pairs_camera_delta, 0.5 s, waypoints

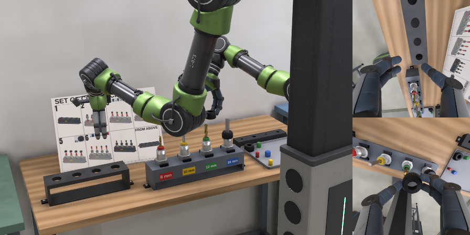R 122 -19 1844, 4 93 35, 71 -28 65, 34, tips 0 -25 145, 12 26 146, -12 26 146. L -256 48 1724, 4 94 34, -14 -33 93, 41, tips 0 29 145, 12 -28 147, -12 -29 147. Base. Camera 1690, -3 -94 -35

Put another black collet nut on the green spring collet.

R: position x=-16 y=+18 z=+0 rotation rx=-0.1 ry=-2.5 rz=-0.5 grip=-15 thumb thumb_x=+0 thumb_y=+10 thumb_z=-3 index index_x=+0 index_y=-8 index_z=-2 middle middle_x=+0 middle_y=-9 middle_z=-3 | L: position x=+0 y=+0 z=+0 grip=+1 thumb thumb_x=+0 thumb_y=+0 thumb_z=+0 index index_x=+0 index_y=+0 index_z=+0 middle middle_x=+0 middle_y=-1 middle_z=+0 | base forward=+0 left=+0 turn_left=+0.0
